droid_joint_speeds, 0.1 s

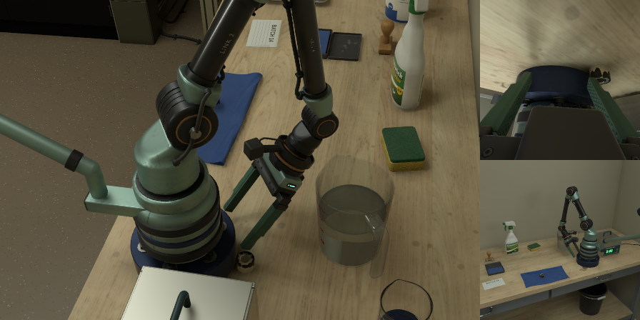R joints 58 27 145 47 -1, 52 -84 37, -33 53 -78, -85 -53 -1, 80. Camera -598 -287 825, 70 21 -69, 22 -97 -7

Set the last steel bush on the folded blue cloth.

[0.21, 0.02, -0.03, 0.03, -0.03, 0.01]
